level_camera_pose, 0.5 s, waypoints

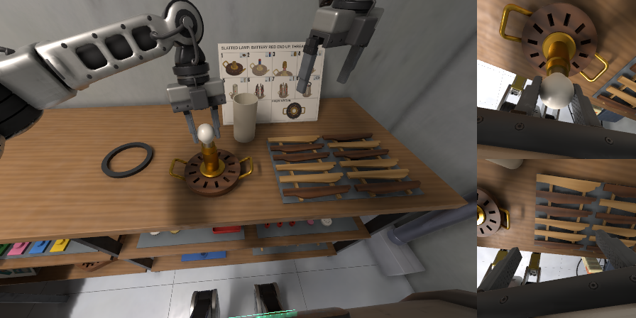R 191 152 372, 0 100 0, 91 0 41, 110. L -79 255 310, 8 97 -21, 95 -1 31, 43. Base. Head -5 48. Camera 424, 0 74 67, 100 0 0
R548538343500600500591500541110 L480564328508597479595499531043 B500500500 E500500

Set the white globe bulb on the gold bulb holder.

L480564328499597477600500493039
